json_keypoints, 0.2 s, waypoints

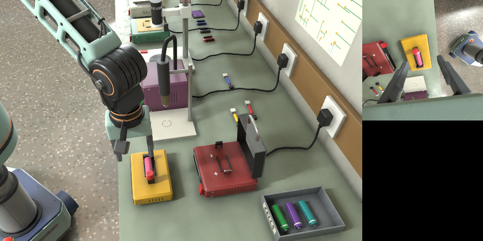R 649 189 159, 0 0 -100, -71 -71 0, 61. Camera 987 -93 691, -42 57 -70, 81 58 -1
{"arm": {"points": [648.1, 189.6, 278.7, 677.1, 217.9, 158.8, 620.1, 161.0, 158.7]}}

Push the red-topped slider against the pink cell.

{"arm": {"points": [627.9, 189.5, 296.2, 663.3, 224.3, 176.1, 592.7, 153.9, 176.3]}}
